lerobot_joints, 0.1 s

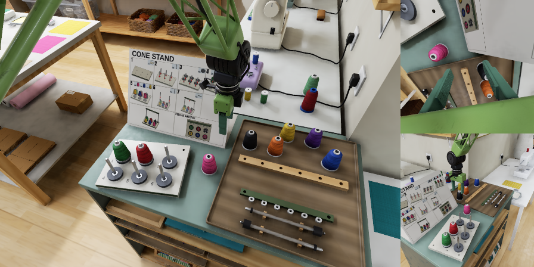R joints 4 55 90 0 35 -100, 951 -68 136, 0 0 -100, 100 10 0, 65. Torso joints 855. Camera 435 -260 683, 60 34 -73, 44 -90 -6
{"j1.pos": 4.4, "j2.pos": 55.4, "j3.pos": 89.9, "j4.pos": 0.1, "j5.pos": 35.0, "j6.pos": -100.1, "grip.pos": 62, "t1.pos": 855.0}

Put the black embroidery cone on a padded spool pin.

{"j1.pos": 6.6, "j2.pos": 57.2, "j3.pos": 85.0, "j4.pos": -0.1, "j5.pos": 37.9, "j6.pos": -102.1, "grip.pos": 62, "t1.pos": 855.0}
